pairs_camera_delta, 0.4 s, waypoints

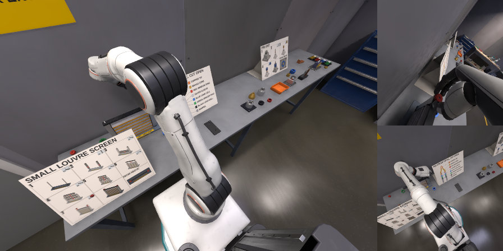R -245 -140 802, 0 62 79, 83 -44 34, 20, tips 21 46 176, 34 84 178, 9 91 178, -14 61 79, -31 59 72. Base. Head -34 52. Camera 778, 0 -62 -79

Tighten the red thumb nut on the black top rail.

position x=+0 y=+1 z=+0 rotation rx=-0.2 ry=-0.2 rz=-0.2 grip=+14 thumb thumb_x=+0 thumb_y=-7 thumb_z=+0 index index_x=+0 index_y=+12 index_z=+0 middle middle_x=+0 middle_y=+4 middle_z=+0 ring ring_x=+0 ring_y=-1 ring_z=+2 little little_x=+0 little_y=-1 little_z=+2 | base forward=+0 left=+0 turn_left=+0.0
